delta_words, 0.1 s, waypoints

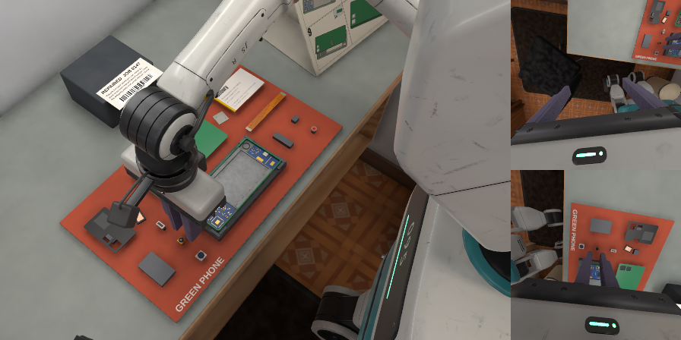R -90 662 296, 1 100 1, -79 0 61, 18. L -135 474 -6, 0 100 0, 37 0 93, 128. Camera 709, 2 86 51, 100 -2 0

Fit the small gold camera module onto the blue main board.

R left 7 near 7 tipleft 1 L right 0 tipaway 0
